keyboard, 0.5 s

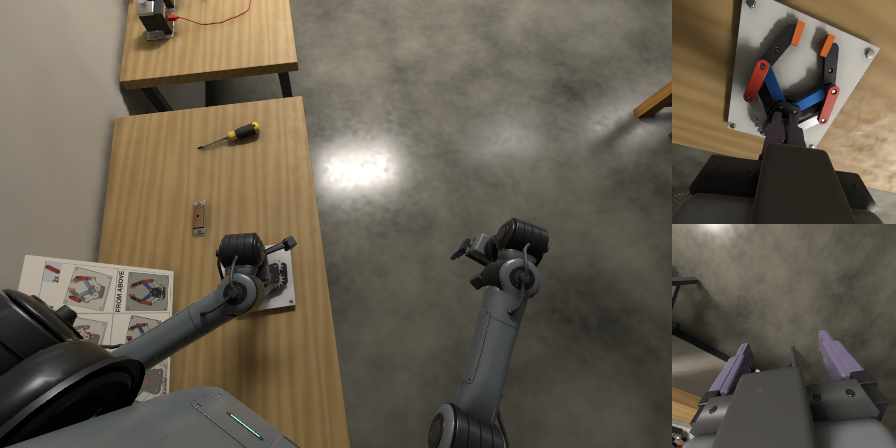R 348 766 172, 0 100 0, 85 0 -53, 94. L -180 784 154, 0 100 0, -28 0 96, 9. Base. Camera 836, 0 94 34, 100 0 0

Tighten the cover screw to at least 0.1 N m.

L> e63 x9
